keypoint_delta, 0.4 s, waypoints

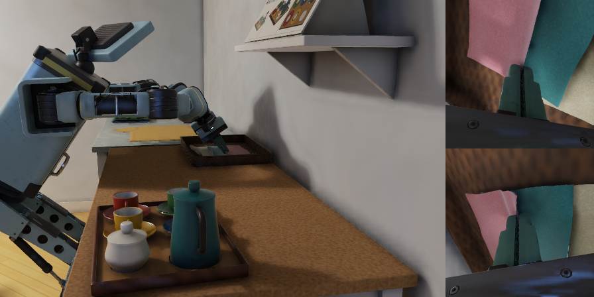R 8 343 1666, 52 85 10, -83 53 -16, 2. L -30 342 1854, 52 85 10, -83 53 -17, 2. Base. Camera 378, 0 20 98, 100 0 0

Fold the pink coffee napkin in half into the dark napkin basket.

R500499500512493501488508497 L500499500487509497512493502 B500500500
